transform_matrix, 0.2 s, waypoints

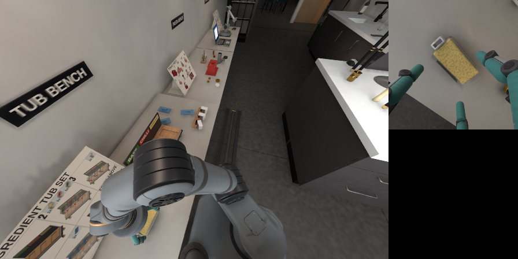R -15 402 100, 0 0 -100, 9 100 0, 105. Base. Camera 12 190 779, 59 18 -79, 29 -96 0
matrix: -0.996 0.086 0.002 -0.015 0.086 0.996 0.002 0.402 -0.002 0.003 -1.000 0.100; gripper: 0.105
base: 0.000 0.000 0.000

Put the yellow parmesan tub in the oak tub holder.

matrix: -0.993 0.117 -0.006 -0.016 0.117 0.993 0.001 0.402 0.006 0.000 -1.000 0.095
